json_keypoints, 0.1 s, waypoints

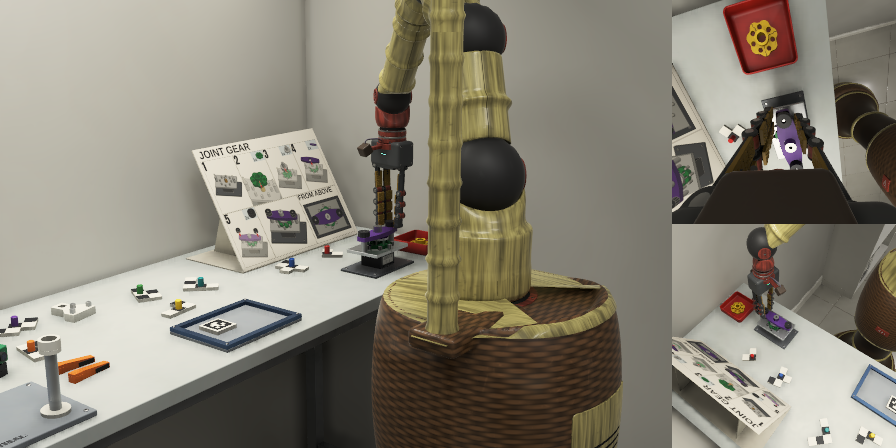R 523 -386 107, 1 1 -100, -99 13 -1, 34. Camera -708 1163 599, 65 -72 -25, -74 -67 -1
{"arm": {"points": [522.3, -386.8, 226.8, 549.7, -389.6, 106.9, 496.5, -382.5, 106.6]}}

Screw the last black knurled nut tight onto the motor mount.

{"arm": {"points": [523.2, -387.0, 226.3, 542.7, -367.9, 106.4, 504.7, -405.8, 106.2]}}
